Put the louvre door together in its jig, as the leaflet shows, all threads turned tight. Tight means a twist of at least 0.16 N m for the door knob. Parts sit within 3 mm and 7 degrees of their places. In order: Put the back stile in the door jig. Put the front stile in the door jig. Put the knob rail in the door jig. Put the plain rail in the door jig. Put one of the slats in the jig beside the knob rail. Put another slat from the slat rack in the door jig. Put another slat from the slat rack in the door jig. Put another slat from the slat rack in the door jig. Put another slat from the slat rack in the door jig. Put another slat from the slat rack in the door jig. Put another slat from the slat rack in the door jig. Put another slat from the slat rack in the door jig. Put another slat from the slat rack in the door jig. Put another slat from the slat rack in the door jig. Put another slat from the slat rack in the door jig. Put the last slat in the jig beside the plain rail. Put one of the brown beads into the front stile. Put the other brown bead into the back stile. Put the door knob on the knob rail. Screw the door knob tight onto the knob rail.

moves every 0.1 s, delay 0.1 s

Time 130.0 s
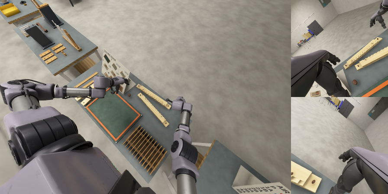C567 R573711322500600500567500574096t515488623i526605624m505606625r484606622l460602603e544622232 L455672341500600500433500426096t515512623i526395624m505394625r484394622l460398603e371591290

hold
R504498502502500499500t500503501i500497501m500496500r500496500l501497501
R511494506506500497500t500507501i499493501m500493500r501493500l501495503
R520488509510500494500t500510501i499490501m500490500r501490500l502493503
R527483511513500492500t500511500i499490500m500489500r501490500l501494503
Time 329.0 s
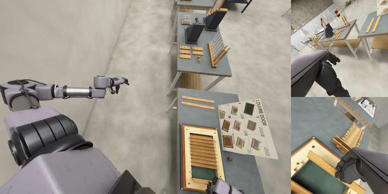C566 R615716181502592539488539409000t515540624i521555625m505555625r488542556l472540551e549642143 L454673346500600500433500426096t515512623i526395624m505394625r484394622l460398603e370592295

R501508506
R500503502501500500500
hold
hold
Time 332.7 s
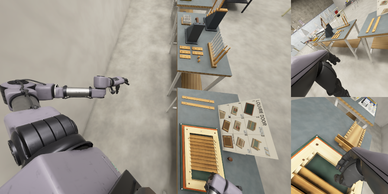C566 R615716181506593536489536407014t515532624i522562626m505562625r489540566l473538559e547644147 L454673346500600500433500426096t515512623i526395624m505394625r484394622l460398603e371592295

R488498453486500503500
R487499451485500503500
R487500451485500503500
R488500452485501502500
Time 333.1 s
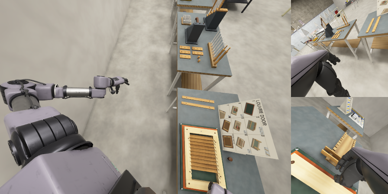C566 R610715160502599515488515402015t515532624i522562626m505562625r489540566l473538559e546640136 L454673346500600500433500426096t515512623i526395624m505394625r484394622l460398603e371592295

R488506456486501502500
R490517461487500502500
R492524473491500502500
R496525488495500501500
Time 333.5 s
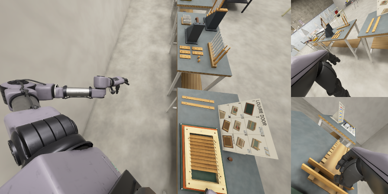C566 R605720141499600496487496401015t515532624i522562626m505562625r489540566l473538559e543638133 L454673346500600500433500426096t515512623i526395624m505394625r484394622l460398603e371592295

R499519496
hold
R500501500
hold
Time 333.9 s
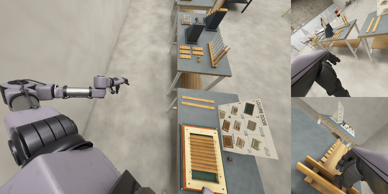C566 R604726139499600493487493401015t515532624i522562626m505562625r489540566l473538559e542641138 L454673346500600500433500426096t515512623i526395624m505394625r484394622l460398603e371592295

hold
R500508500
R500516500
R500517501
R500512501
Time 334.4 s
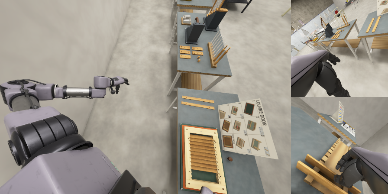C566 R604729139499600493487493401015t515532624i522562626m505562625r489540566l473538559e542643141 L454673346500600500433500426096t515512623i526395624m505394625r484394622l460398603e370592295

R500506500
hold
hold
R500500500t500501500i500497499m500498500
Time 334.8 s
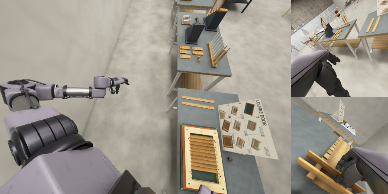C566 R604733139499600493487493401015t515532624i522562626m505562625r489540566l473538559e542644143 L454673346500600500433500426096t515512623i526395624m505394625r484394622l460398603e370592295

Rt500504500i499494499m500495500
Rm500495500
Rt500504500i500496500m500495500
Rt500504500i500496500m500495500
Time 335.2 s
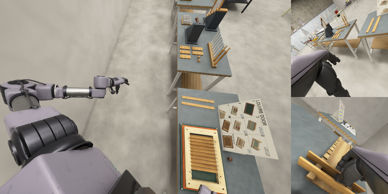C566 R604733139499600493487493401007t515535624i521556625m505557625r489540566l473538559e542644143 L454673346500600500433500426096t515512623i526395624m505394625r484394622l460398603e370592295

Rt500504500i500496500m500495500
Rt500499500i500495500m500497500
Rt502510496i500496498m500495497r500500499
Rt503522491i499491496m500490494r500500497l500500498
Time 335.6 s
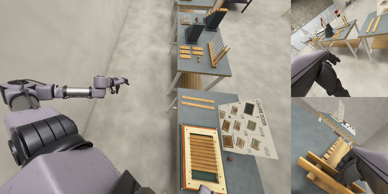C566 R604733139499600493487493401003t514535625i521553626m505554626r489540566l473538559e542644143 L454673346500600500433500426096t515512623i526395624m505394625r484394622l460398603e371592295

Rt504532485i499487493m500487492
R500498500t504529486r500500497l500500497
R500489500t504529487i499486494m500486492r500500497
R500479500l500500498
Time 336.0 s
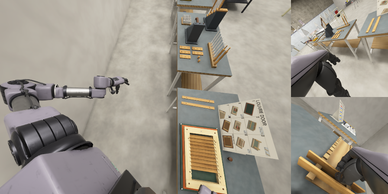C566 R604732139499600493487493401000t514539623i521553625m505553625r489540562l473538557e542644143 L454673346500600500433500426096t515512623i526395624m505394625r484394622l460398603e370592295

R501469501501500500500r500500497l500500498
R502465504502500500500t504527487i499484493r500501497l500500498
R505470516507500499500
R509481530512500499500r500501498l500501498
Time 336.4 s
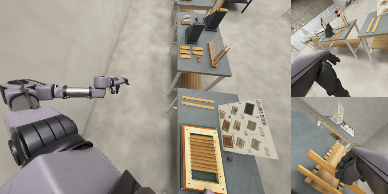C566 R605719140500600495487495401000t514539624i521554625m505553625r488541559l473538554e542639134 L454673346500600500433500426096t515512623i526395624m505394625r484394622l460398603e371592295

R512490539515500500500
R513497542516500499500r500501498l500501498
R513500544517500499500
R512501544517499499500
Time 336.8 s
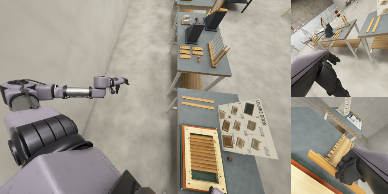C566 R610715158502598517487517402000t514539624i521554625m505553625r488542557l473539552e546637132 L454673346500600500433500426096t515512623i526395624m505394625r484394622l460398603e370592295

R513501543517499499500r500501499l500501499
R511503539516500499500
R508508528512500499500
R505512517507500499500
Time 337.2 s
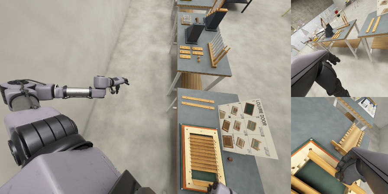C566 R615716177503592540488540409000t514539624i521554625m505553625r488543555l472540551e549639137 L454673346500600500433500426096t515512623i526395624m505394625r484394622l460398603e370592295

R502509507
hold
hold
hold
